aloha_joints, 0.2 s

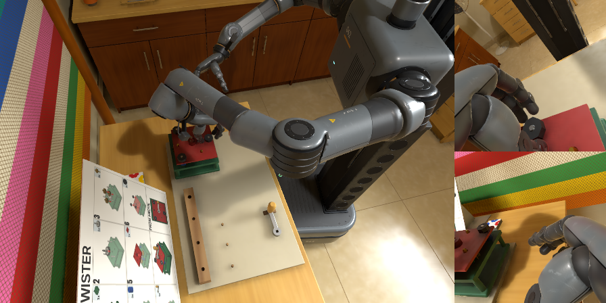R joints 21 71 -41 104 -64 23 -168, 526 -115 116, -9 80 -60, 100 9 -3, 96, tips 17 -13 122, 29 106 123, 6 107 125, -18 107 121. L joints 85 46 -83 80 132 -89 -106, 528 90 116, 0 0 -100, 89 45 0, 32, tips 16 -23 124, 26 -71 124, 6 -71 125, -13 -41 65. Torso joints 625. Base. Camera 509 615 827, -4 -55 -84, -100 4 2
[1.483, 0.795, -1.449, 1.399, 2.300, -1.559, -1.843, 0.33, 0.016, -0.023, 0.124, 0.026, -0.071, 0.124, 0.006, -0.071, 0.125, -0.013, -0.041, 0.065, 0.362, 1.243, -0.724, 1.823, -1.125, 0.407, -2.932, 1.00, 0.017, -0.013, 0.122, 0.029, 0.106, 0.123, 0.006, 0.107, 0.125, -0.018, 0.107, 0.121, 0.625, 0.000, 0.000, 0.000]

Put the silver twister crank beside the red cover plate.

[1.505, 0.819, -1.446, 1.424, 2.319, -1.569, -1.831, 0.34, 0.016, -0.021, 0.124, 0.026, -0.072, 0.125, 0.006, -0.072, 0.125, -0.013, -0.040, 0.066, 0.362, 1.245, -0.724, 1.826, -1.125, 0.406, -2.929, 1.00, 0.017, -0.013, 0.122, 0.029, 0.106, 0.124, 0.006, 0.107, 0.125, -0.018, 0.107, 0.121, 0.625, 0.000, 0.000, 0.000]
